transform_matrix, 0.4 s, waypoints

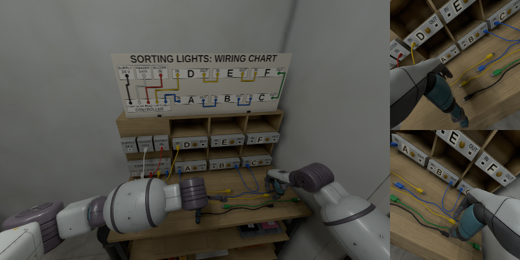R 623 -375 94, 0 0 -100, 99 12 0, 16, tips 21 32 153, 23 84 155, 9 54 93. L 565 -7 94, 0 1 -100, -100 -7 0, 84, tips 22 14 152, 21 -128 153, 9 -54 93. Base. Head 0 29. Camera 156 -1 696, 88 0 -48, 0 -100 0
right matrix: -0.118 0.993 0.000 0.623 0.993 0.118 0.000 -0.375 0.000 0.000 -1.000 0.094; gripper: 0.016; thumb: 0.021 0.032 0.153; index: 0.023 0.084 0.155; middle: 0.009 0.054 0.093
left matrix: 0.073 -0.997 0.003 0.565 -0.997 -0.073 0.012 -0.007 -0.012 -0.004 -1.000 0.094; gripper: 0.084; thumb: 0.022 0.014 0.152; index: 0.021 -0.128 0.153; middle: 0.009 -0.054 0.093
base: 0.000 0.000 0.000
head: -0.001 0.501

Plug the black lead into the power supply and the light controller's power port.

right matrix: -0.118 0.993 -0.001 0.623 0.993 0.118 0.001 -0.374 0.001 -0.001 -1.000 0.094
left matrix: 0.110 -0.994 0.000 0.564 -0.994 -0.110 0.008 -0.016 -0.008 -0.001 -1.000 0.093; gripper: 0.085; index: 0.021 -0.129 0.153
